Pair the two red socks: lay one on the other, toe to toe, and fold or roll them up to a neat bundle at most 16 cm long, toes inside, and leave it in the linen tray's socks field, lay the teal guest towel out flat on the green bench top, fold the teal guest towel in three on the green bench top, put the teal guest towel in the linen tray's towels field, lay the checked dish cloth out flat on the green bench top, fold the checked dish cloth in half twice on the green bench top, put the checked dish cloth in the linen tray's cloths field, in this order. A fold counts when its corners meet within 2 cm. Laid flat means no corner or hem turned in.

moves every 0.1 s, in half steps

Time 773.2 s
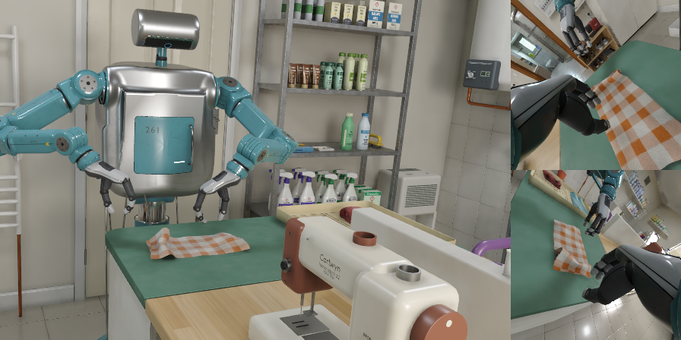C512 R417610602517599497596483478032t515523625i521570625m504570625e320573636 L479615612500600500590500544036t515479624i521428625m504427625e528574686

R528502516499490502500t500495500i500505500m500505500 L495502493
R552504530498484504500 L491502487
R564502533500482504500 L490502484
R561500529499480506500 L492504485
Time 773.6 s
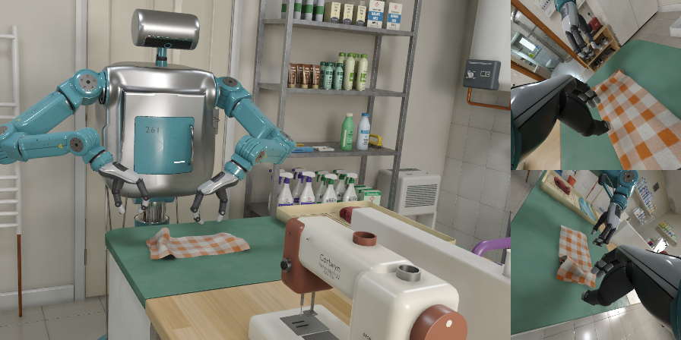C512 R426611607515599498598485488041t515519625i521575625m504575625e329579633 L478616610500600500590500544042t515481624i521425625m504424625e526574684

R558504528499480506500 L491506487
R553508528500480504500 L491508487
R550508526500480504500 L491508487
R546510524500480504500 L493508488
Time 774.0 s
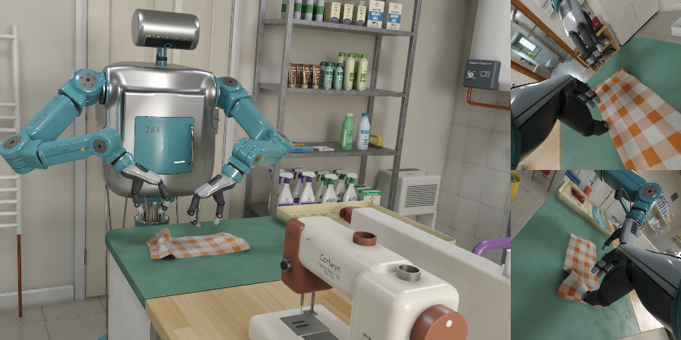C512 R438612612511599499599489503042t515518625i521575625m504575625e342583628 L476617607500600500590500544042t515481624i521425625m504424625e523574682

R545512522498480504500 L494510488
R543514521498480504500 L495510491
R542514518499480506500 L495512493
R539514516499480506500 L495514493
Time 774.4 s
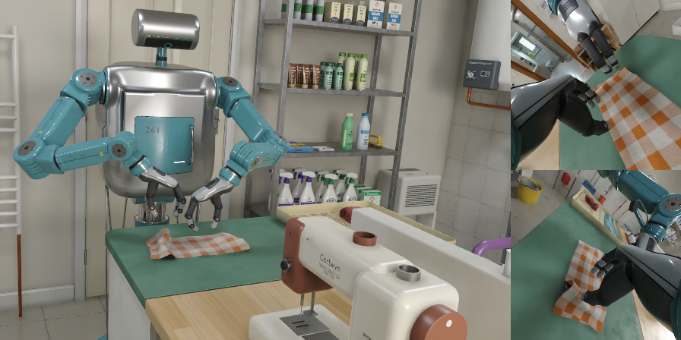C512 R447615617507600500598493518042t515518625i521575625m504575625e353585625 L475619605500600500590500544042t515481624i521425625m504424625e521574680

R536514517500482504500 L495514491
R533516518500482504500 L495512491
R530516516500480504500 L495512493
R529516514498480504500 L495514493
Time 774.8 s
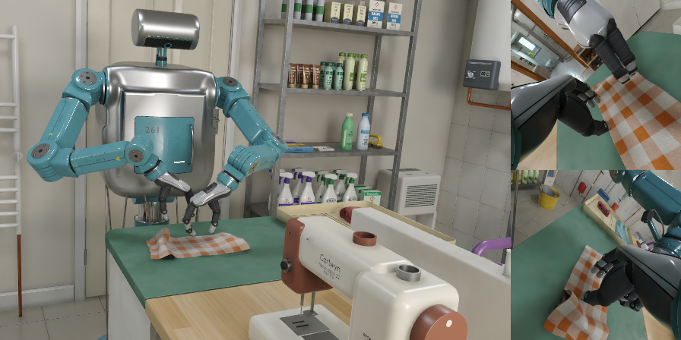C512 R454619620503600501595497532042t515518625i521575625m504575625e363586623 L474622603500600500590500544042t515481624i521425625m504424625e518575679

R525518512498486504500 L495516493
R522524510499492502500 L494520495
R518528509499494502500 L495522496
R517534510499492502500 L495524496
